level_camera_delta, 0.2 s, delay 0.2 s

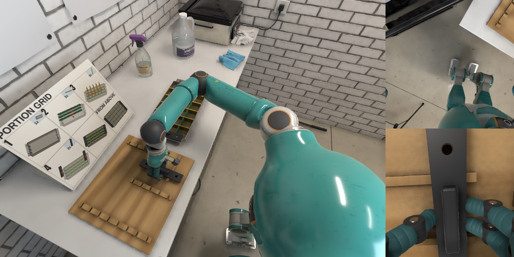R -107 699 349, 0 100 -1, -39 -1 -92, 26, tips 0 -21 145, 12 22 146, -12 22 146. L -41 375 -48, 0 100 0, -9 0 100, 126, tips 0 75 145, 12 -74 147, -12 -74 147. Base. Camera 730, 2 79 62, 100 -2 0

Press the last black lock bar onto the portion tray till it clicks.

R499466501500500500485t500528486i500477491m500476491 L500500500
